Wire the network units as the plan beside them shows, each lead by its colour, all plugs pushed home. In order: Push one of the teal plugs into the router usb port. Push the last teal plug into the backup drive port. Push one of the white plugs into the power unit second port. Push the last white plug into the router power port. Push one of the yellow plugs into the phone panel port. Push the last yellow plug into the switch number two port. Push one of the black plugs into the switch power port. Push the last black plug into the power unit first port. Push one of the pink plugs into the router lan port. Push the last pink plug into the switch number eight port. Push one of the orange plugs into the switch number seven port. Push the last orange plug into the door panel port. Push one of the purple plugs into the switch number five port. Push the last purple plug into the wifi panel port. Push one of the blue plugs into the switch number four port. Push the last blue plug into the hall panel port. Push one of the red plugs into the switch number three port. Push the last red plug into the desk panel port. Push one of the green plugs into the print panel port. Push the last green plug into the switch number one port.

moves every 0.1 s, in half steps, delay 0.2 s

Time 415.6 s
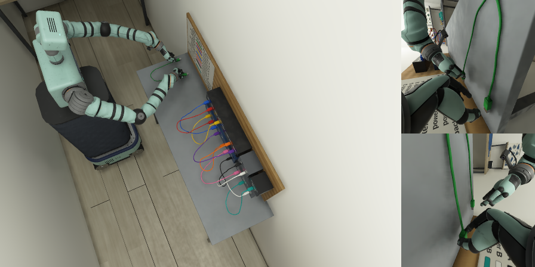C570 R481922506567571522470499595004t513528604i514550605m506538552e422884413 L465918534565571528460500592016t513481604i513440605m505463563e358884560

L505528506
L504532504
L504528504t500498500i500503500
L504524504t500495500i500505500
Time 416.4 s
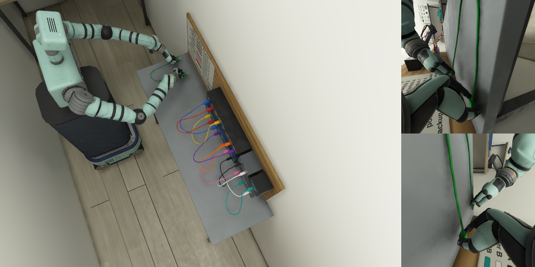C570 R481922506567571522470499595004t513528604i514550605m506538552e422884413 L468928536564571529459500591009t512476604i513445605m506463563e360885555

Lt500497500i501506500
Lt500496500i501506499
L496500502t500496500
Lt500496499i501508498
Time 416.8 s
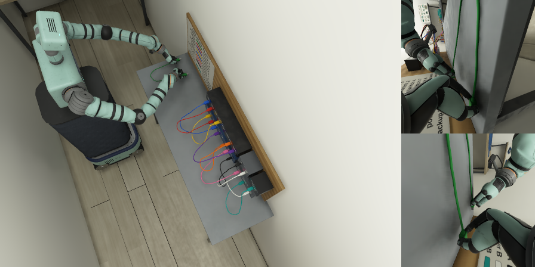C570 R481922506567571522470499595004t513528604i514550605m506538552e422884413 L468928535564571529459500591005t513474604i513448606m506463563e360885555

Lt502486495i503518493m500500498
Lt503477490i505527488m500500497
Lt503476489i505528486
Lt503476489i506528486m500500497
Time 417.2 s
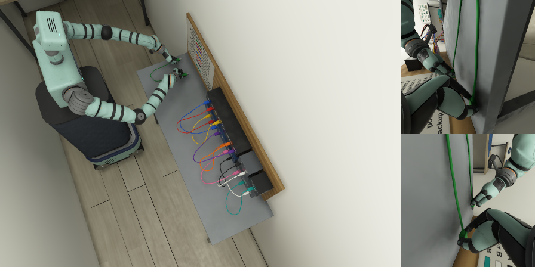C570 R481922506567571522470499595004t513528604i514550605m506538552e422884413 L468928535564571529458500591002t513471604i513450606m506463561e360885555

Lm500500497
R494494499 L496498502
R479480492 L492482501m500500497
R469460487 L484462498
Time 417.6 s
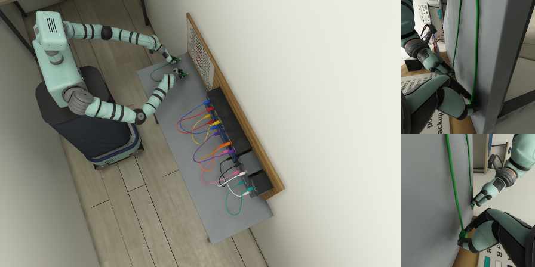C570 R480922506567571522470499595004t513528604i514550605m506538552e422884413 L468928536564571529458500591002t513471604i513450606m506463558e360885555

R485430493t502513496i502487496 L469440489t502482493i504521491m500500497
R506406501t502516494i502485494 L458424480t502486495i503517493
R508394497500502500500t502514495i502487495 L466412483t502483494i504519492m500500498
R500392484500504500500t501511496i501489496 L478406486t502480492i504522490m500499498
